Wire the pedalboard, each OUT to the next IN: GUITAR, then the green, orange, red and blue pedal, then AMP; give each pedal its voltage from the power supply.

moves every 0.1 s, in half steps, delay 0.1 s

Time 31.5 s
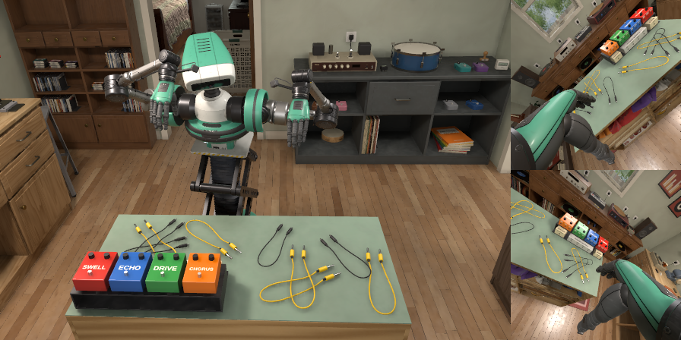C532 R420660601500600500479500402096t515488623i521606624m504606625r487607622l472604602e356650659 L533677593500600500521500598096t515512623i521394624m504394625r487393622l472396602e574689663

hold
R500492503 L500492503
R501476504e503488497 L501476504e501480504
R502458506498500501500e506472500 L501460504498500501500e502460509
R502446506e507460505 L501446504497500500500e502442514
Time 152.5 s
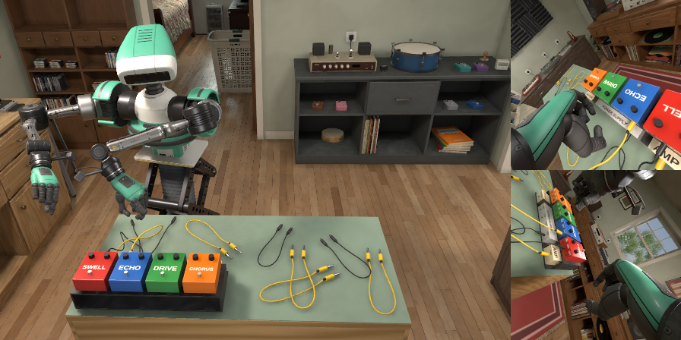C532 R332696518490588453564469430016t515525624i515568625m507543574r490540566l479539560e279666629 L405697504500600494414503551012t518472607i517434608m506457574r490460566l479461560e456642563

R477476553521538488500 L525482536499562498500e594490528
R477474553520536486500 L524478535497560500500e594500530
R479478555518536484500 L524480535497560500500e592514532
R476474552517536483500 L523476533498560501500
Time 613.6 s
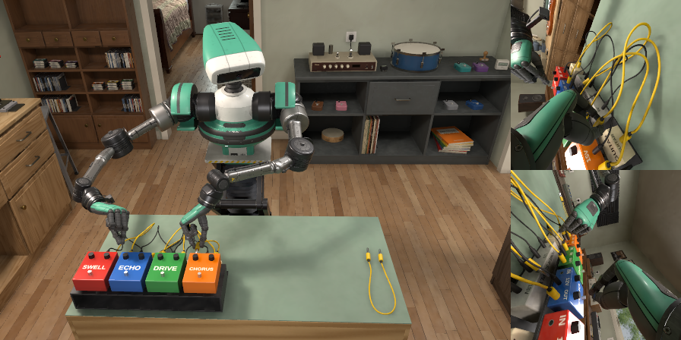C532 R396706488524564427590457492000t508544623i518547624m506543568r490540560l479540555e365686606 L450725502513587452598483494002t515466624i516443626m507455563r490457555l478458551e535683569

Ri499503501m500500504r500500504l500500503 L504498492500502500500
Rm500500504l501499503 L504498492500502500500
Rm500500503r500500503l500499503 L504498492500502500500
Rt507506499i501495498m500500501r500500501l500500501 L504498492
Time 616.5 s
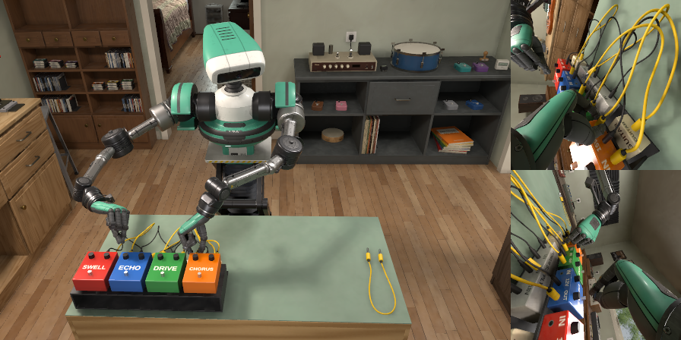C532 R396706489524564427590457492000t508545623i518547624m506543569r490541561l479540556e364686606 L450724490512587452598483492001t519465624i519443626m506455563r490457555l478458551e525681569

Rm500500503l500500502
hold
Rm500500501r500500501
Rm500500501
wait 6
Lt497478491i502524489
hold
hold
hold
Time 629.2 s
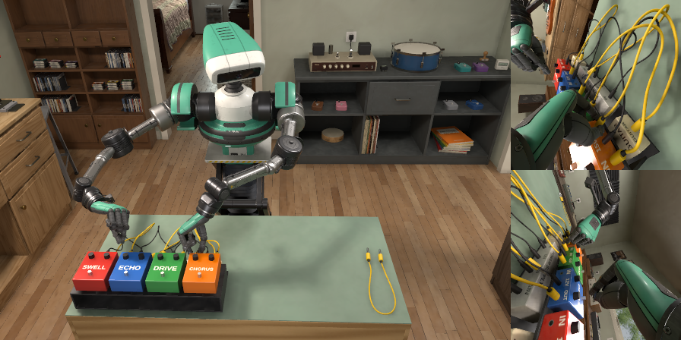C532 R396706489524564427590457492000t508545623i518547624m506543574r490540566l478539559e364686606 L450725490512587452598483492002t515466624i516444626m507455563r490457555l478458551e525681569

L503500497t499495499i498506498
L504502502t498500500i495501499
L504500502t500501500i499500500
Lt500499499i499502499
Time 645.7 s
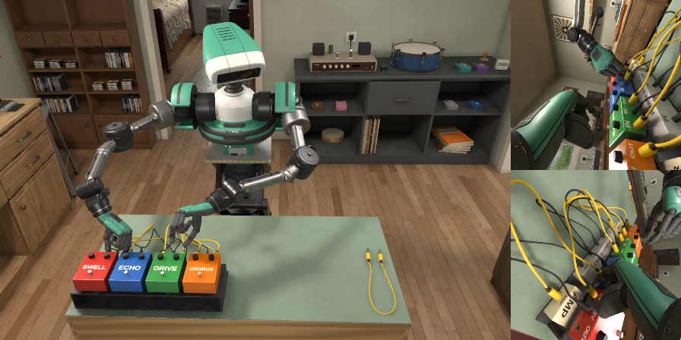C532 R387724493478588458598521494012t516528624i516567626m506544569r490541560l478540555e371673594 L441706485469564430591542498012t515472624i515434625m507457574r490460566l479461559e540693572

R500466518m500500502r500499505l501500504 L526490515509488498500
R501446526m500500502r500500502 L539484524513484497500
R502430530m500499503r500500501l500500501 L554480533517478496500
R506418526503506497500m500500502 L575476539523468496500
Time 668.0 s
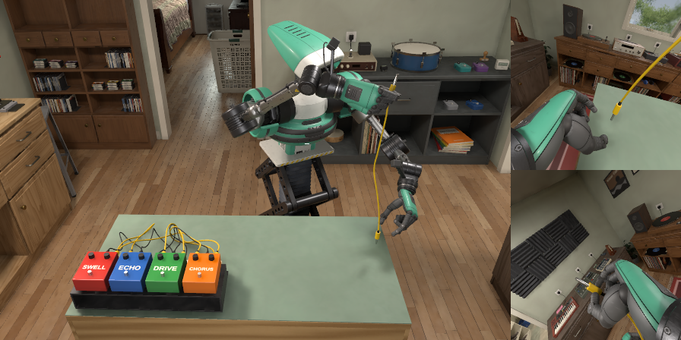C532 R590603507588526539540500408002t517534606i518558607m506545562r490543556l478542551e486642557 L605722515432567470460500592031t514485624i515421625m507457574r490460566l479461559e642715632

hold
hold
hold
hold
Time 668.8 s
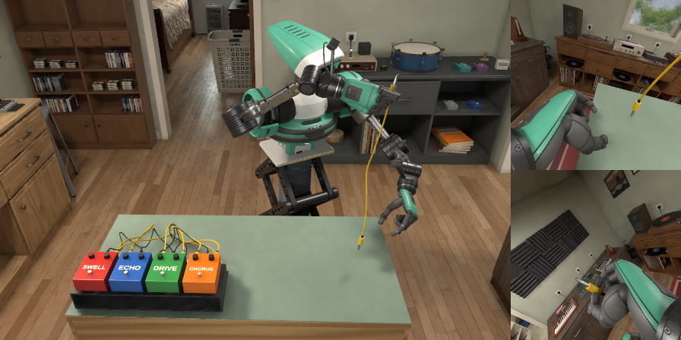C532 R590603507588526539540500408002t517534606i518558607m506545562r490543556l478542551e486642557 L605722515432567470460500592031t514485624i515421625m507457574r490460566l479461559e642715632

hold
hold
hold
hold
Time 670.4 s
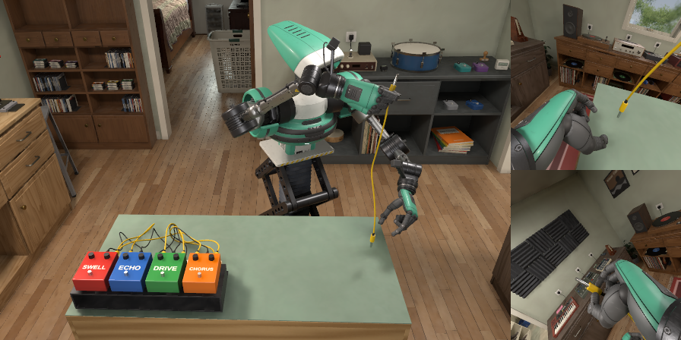C532 R590603507588526539540500408002t517534606i518558607m506545562r490543556l478542551e486642557 L605722515432567470460500592031t514485624i515421625m507457574r490460566l479461559e642715632

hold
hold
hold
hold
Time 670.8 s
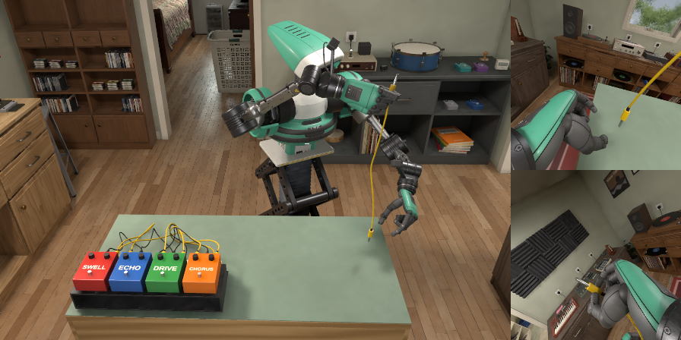C532 R590603507588526539540500408002t517534606i518558607m506545562r490543556l478542551e486642557 L605722515432567470460500592031t514485624i515421625m507457574r490460566l479461559e642715632

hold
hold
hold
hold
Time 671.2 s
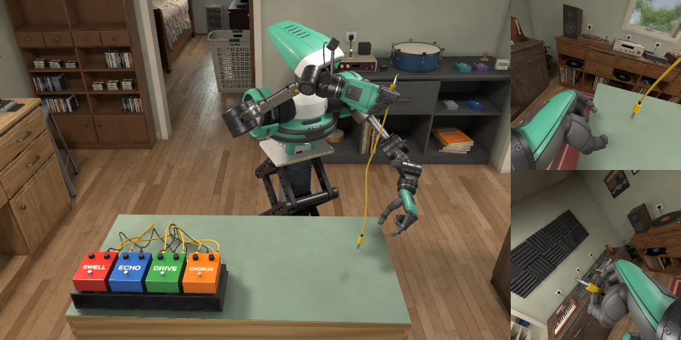C532 R590603507588526539540500408002t517534606i518558607m506545562r490543556l478542551e486642557 L605722515432567470460500592031t514485624i515421625m507457574r490460566l479461559e642715632

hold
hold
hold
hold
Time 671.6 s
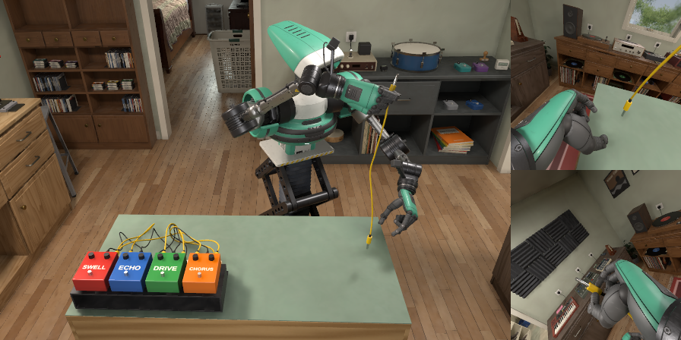C532 R590603507588526539540500408002t517534606i518558607m506545562r490543556l478542551e486642557 L605722515432567470460500592031t514485624i515421625m507457574r490460566l479461559e642715632

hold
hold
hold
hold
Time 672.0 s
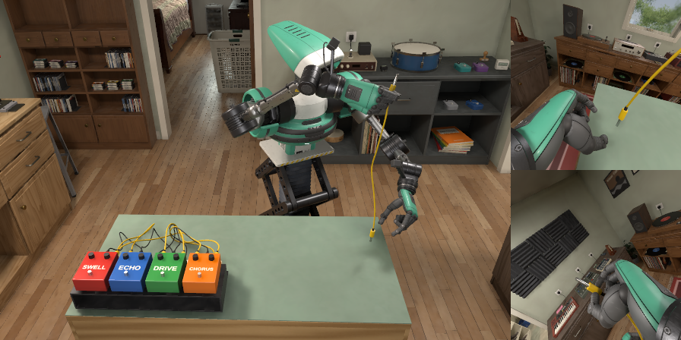C532 R590603507588526539540500408002t517534606i518558607m506545562r490543556l478542551e486642557 L605722515432567470460500592031t514485624i515421625m507457574r490460566l479461559e642715632

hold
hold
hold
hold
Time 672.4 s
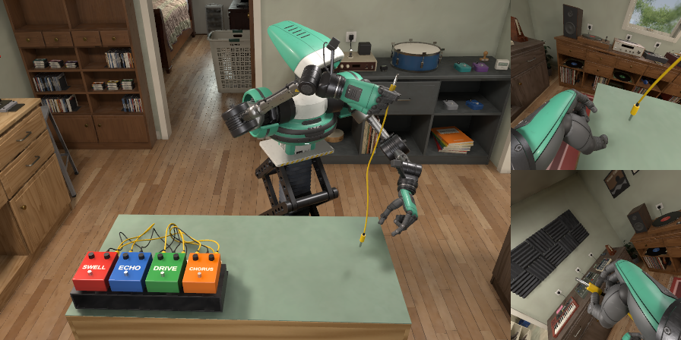C532 R590603507588526539540500408002t517534606i518558607m506545562r490543556l478542551e486642557 L605722515432567470460500592031t514485624i515421625m507457574r490460566l479461559e642715632

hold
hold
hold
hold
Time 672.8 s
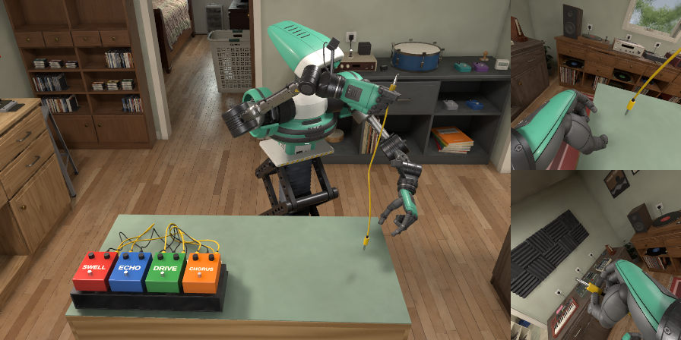C532 R590603507588526539540500408002t517534606i518558607m506545562r490543556l478542551e486642557 L605722515432567470460500592031t514485624i515421625m507457574r490460566l479461559e642715632

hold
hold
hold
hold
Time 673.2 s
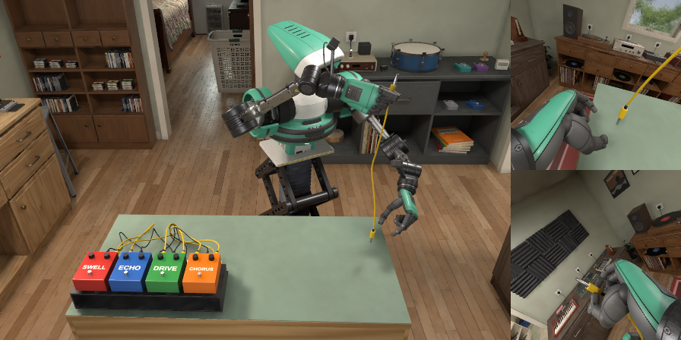C532 R590603507588526539540500408002t517534606i518558607m506545562r490543556l478542551e486642557 L605722515432567470460500592031t514485624i515421625m507457574r490460566l479461559e642715632

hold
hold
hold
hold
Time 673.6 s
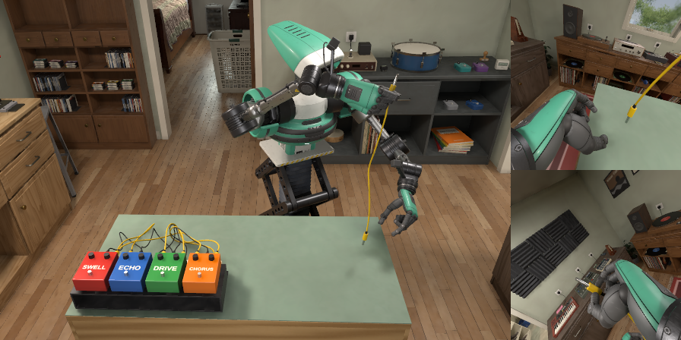C532 R590603507588526539540500408002t517534606i518558607m506545562r490543556l478542551e486642557 L605722515432567470460500592031t514485624i515421625m507457574r490460566l479461559e642715632

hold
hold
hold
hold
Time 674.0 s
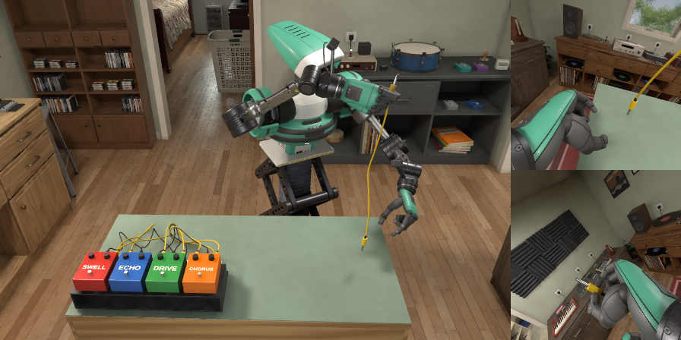C532 R590603507588526539540500408002t517534606i518558607m506545562r490543556l478542551e486642557 L605722515432567470460500592031t514485624i515421625m507457574r490460566l479461559e642715632

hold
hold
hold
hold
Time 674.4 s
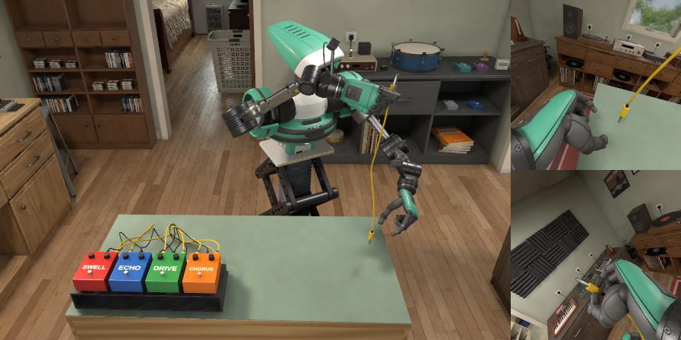C532 R590603507588526539540500408002t517534606i518558607m506545562r490543556l478542551e486642557 L605722515432567470460500592031t514485624i515421625m507457574r490460566l479461559e642715632

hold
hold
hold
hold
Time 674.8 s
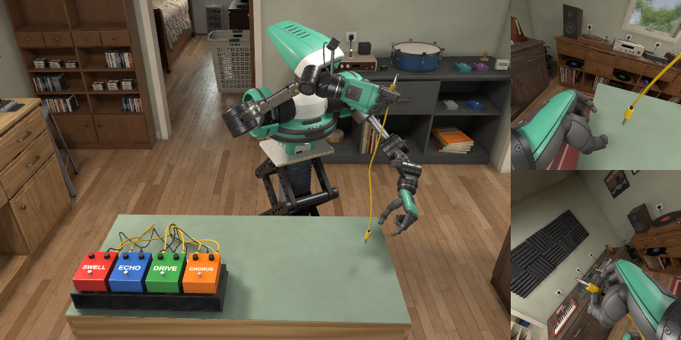C532 R590603507588526539540500408002t517534606i518558607m506545562r490543556l478542551e486642557 L605722515432567470460500592031t514485624i515421625m507457574r490460566l479461559e642715632

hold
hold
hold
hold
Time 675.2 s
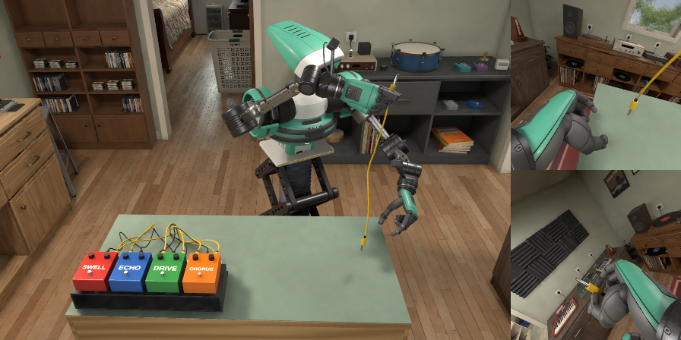C532 R590603507588526539540500408002t517534606i518558607m506545562r490543556l478542551e486642557 L605722515432567470460500592031t514485624i515421625m507457574r490460566l479461559e642715632

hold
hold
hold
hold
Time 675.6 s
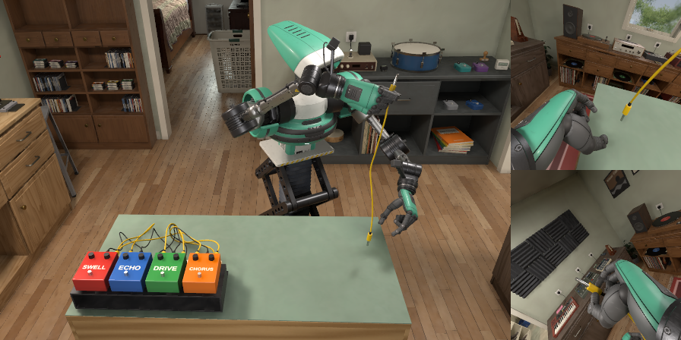C532 R590603507588526539540500408002t517534606i518558607m506545562r490543556l478542551e486642557 L605722515432567470460500592031t514485624i515421625m507457574r490460566l479461559e642715632

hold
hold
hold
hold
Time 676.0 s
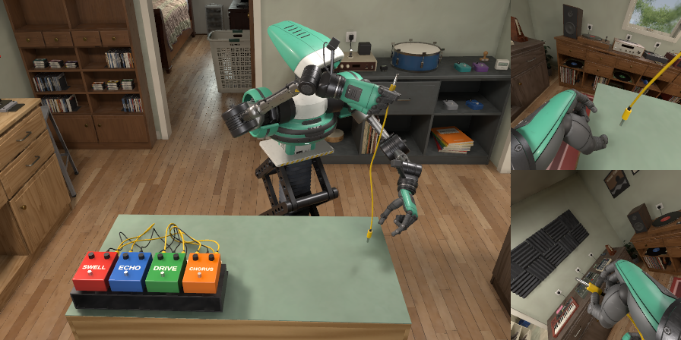C532 R590603507588526539540500408002t517534606i518558607m506545562r490543556l478542551e486642557 L605722515432567470460500592031t514485624i515421625m507457574r490460566l479461559e642715632

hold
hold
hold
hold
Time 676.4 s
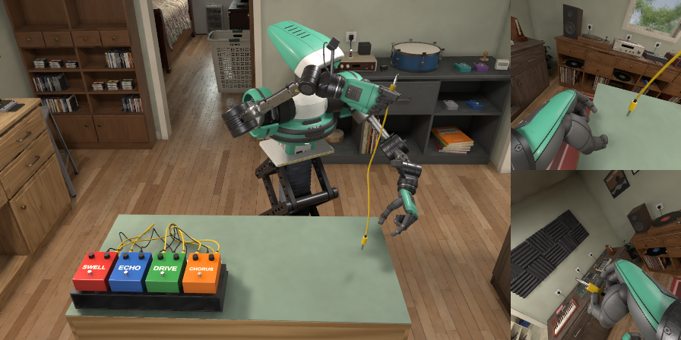C532 R590603507588526539540500408002t517534606i518558607m506545562r490543556l478542551e486642557 L605722515432567470460500592031t514485624i515421625m507457574r490460566l479461559e642715632

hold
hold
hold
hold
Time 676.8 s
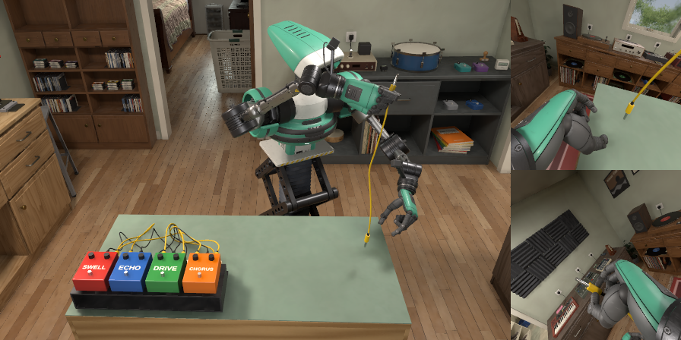C532 R590603507588526539540500408002t517534606i518558607m506545562r490543556l478542551e486642557 L605722515432567470460500592031t514485624i515421625m507457574r490460566l479461559e642715632

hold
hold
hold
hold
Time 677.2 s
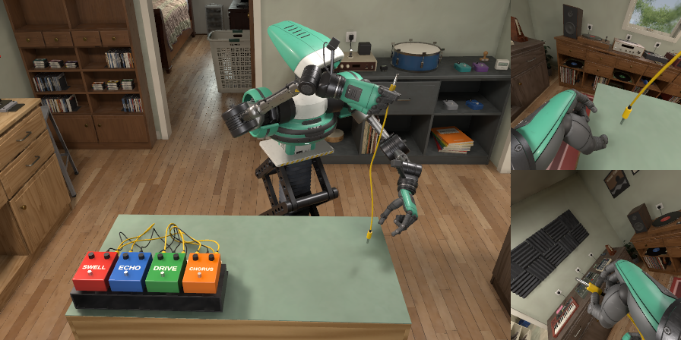C532 R590603507588526539540500408002t517534606i518558607m506545562r490543556l478542551e486642557 L605722515432567470460500592031t514485624i515421625m507457574r490460566l479461559e642715632

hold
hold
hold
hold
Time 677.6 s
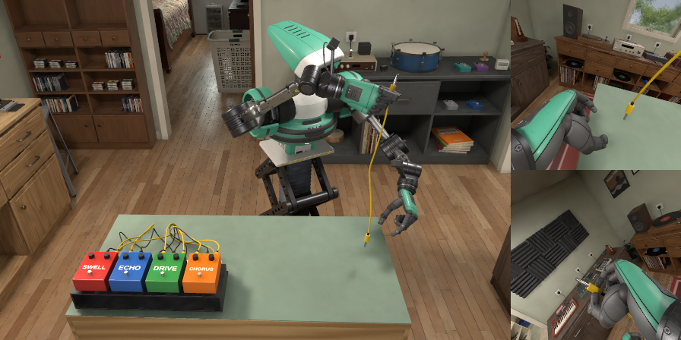C532 R590603507588526539540500408002t517534606i518558607m506545562r490543556l478542551e486642557 L605722515432567470460500592031t514485624i515421625m507457574r490460566l479461559e642715632

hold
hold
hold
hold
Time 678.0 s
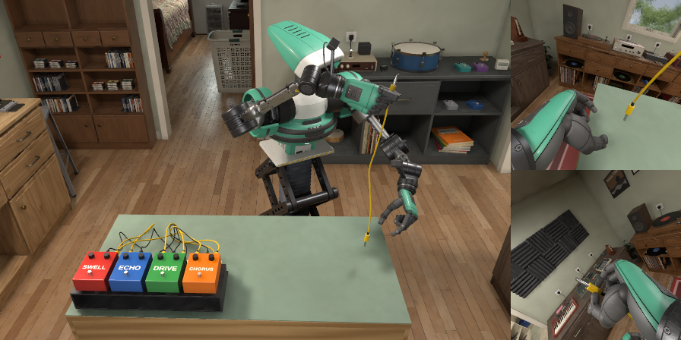C532 R590603507588526539540500408002t517534606i518558607m506545562r490543556l478542551e486642557 L605722515432567470460500592031t514485624i515421625m507457574r490460566l479461559e642715632

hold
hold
L486494486507500502500t501499500i500501500
L468490472515500503500t501496500i500504500
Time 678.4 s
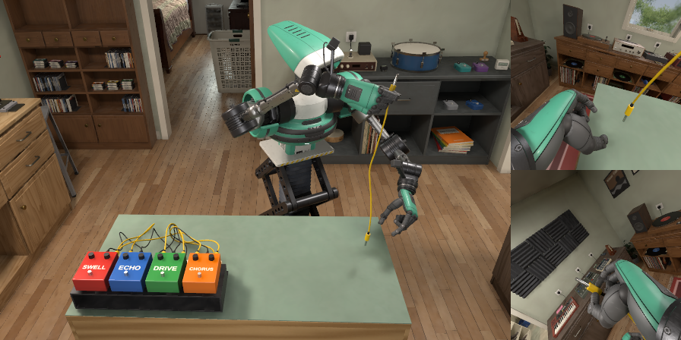C532 R590603507588526539540500408002t517534606i518558607m506545562r490543556l478542551e486642557 L605722514432567470460500592031t514485624i515421625m507457574r490460566l479461559e642715632

L451488461518500503500t501488499i501511499m500500498r500500498l500500499
L441492458518500503500t500496500i500504500m500500501r500500501l500500501
L442492465511500501500t500497500i500503500m500500501r500500501l501500500
L450494475t500493499i500508499m500500498r500500498l501500498
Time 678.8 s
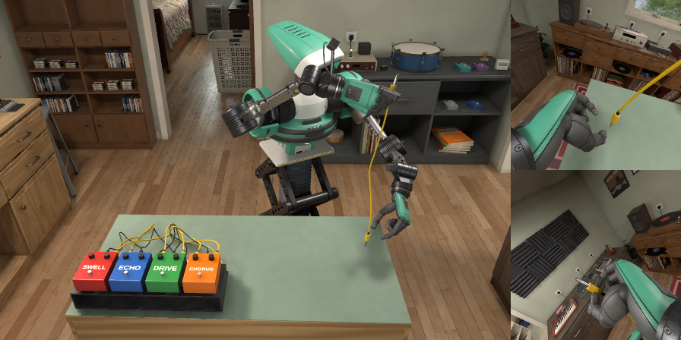C532 R590603507589526539540500408002t517534606i518558607m506545562r490543556l478542551e486642557 L592720506430568480461486591021t515478624i515428625m507457574r490460566l479461559e634709618

Rt502507497 L463496484t500502500i500499500m499500500r500501500l500501500
L474498491t500504501r500500501l500500501
L488500495m500500502
hold
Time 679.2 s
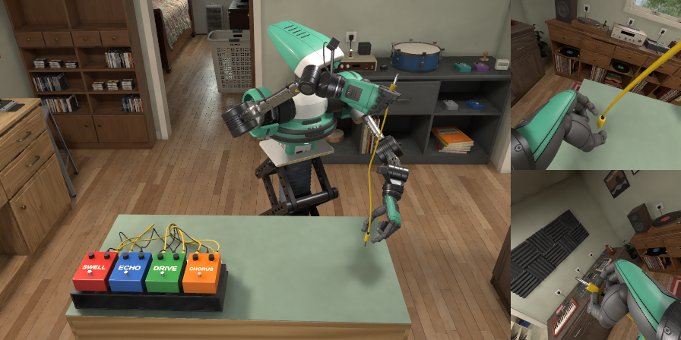C532 R590603507588526539540500408002t518534606i518558607m506545562r490543556l478542551e486642557 L587719503430569480460486591022t515479624i515428625m506457574r490460566l479461559e630708615

hold
L498498501
hold
hold
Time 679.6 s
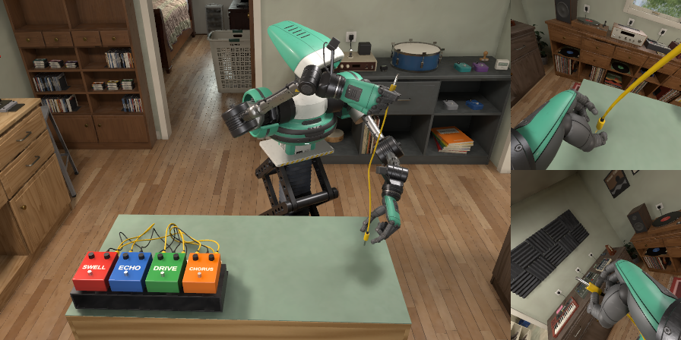C532 R590603507588526539540500408002t518534606i518558607m506545562r490543556l478542551e486642557 L586719503430569480460487591023t515480625i515427625m506457574r490460566l479461560e630708615

hold
L499500498501500502500t500497500
L497500497t500494500i500504501
L496498498t500494500
Lt500495500i500505500
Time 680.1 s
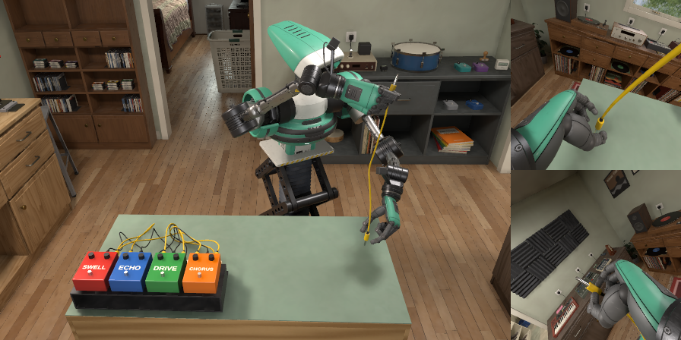C532 R590603507588526539540500408002t518534606i518558607m506545562r490543556l478542551e486642557 L586719503430568480460486591020t515478625i515427625m506457574r490460566l479461560e629707615

L497498500t500497499i500504499
Lt501490498i501511498m500500498r500500498l500500498
Lt500498499i500503499m499500500r500500499l500501500
Lt500494498i500507498m500500498r500500498l500500499
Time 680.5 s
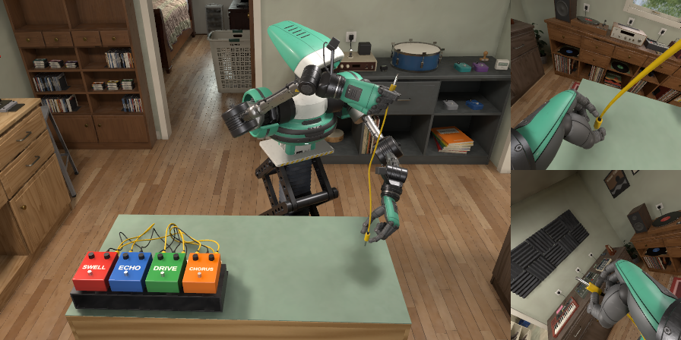C532 R590603507588526539540500408002t518534606i518558607m506545562r490543556l478542551e486642557 L585719502430568480460486591006t516468623i516437625m506457573r490460565l479461559e629707614

Lt499502501i499499501m500500501r500500501l500500501
Lt499500501i499500501
Li500500501
Lt500497501i501504501
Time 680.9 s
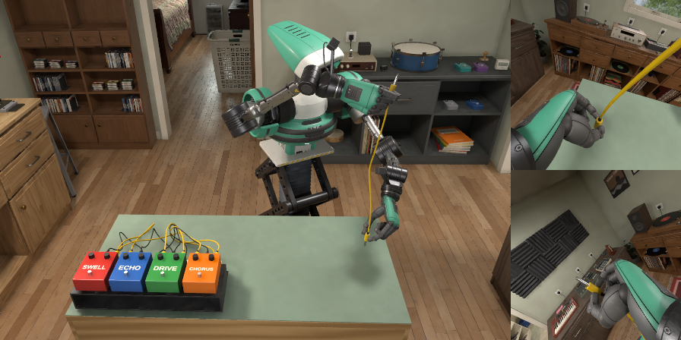C532 R590603507588526539540500408002t518534606i518558607m506545562r490543556l478542551e486642557 L585719502430568480460486591006t515469624i515437625m506457574r490460566l479461560e629707614

Lt500496500i500504500
Lt500496500i500505500
Lt500499499i500503499
Lt500494498i501508497m500500499r500500499l500500499
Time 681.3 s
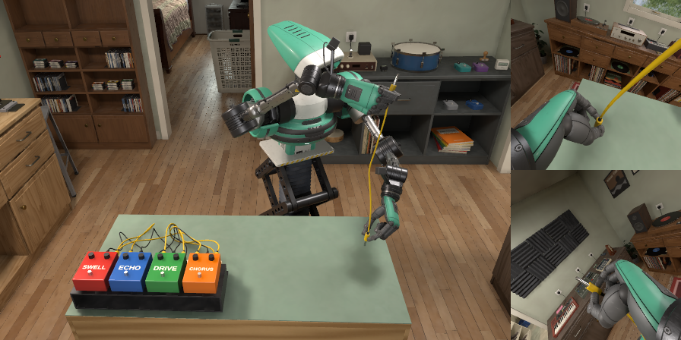C532 R590603507588526539540500408002t518534606i518558607m506545562r490543556l478542551e486642557 L585719502430568480460486591003t515466624i515440626m506457574r490460566l479461560e629707614

Lt501488496i502512495m500500497r500500497l501500497
Lt501485495i502514495
Lt502485495i502512496m500500497r500500497l501499497
Lm500500497r500500497
